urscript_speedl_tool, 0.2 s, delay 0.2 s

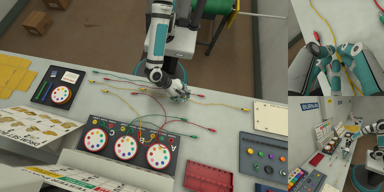R 181 766 316, 69 71 -17, -68 71 18, 21, tips 0 -16 147, 15 -5 146, 12 16 148, -11 16 149, -15 -5 146. Base. Camera 819, -5 92 39, 100 6 0

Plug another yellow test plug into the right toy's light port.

speedl(in_tool([0.000, -0.051, -0.056, -0.15, -0.01, -0.17]), a=5)
rq_move(248)
set_thumb([0.000, 0.000, 0.000])
set_index([0.000, 0.000, 0.000])
set_middle([0.000, 0.000, 0.000])
set_ring([0.002, -0.007, -0.005])
set_little([0.000, 0.000, 0.000])
set_base([0.000, 0.000, 0.00])
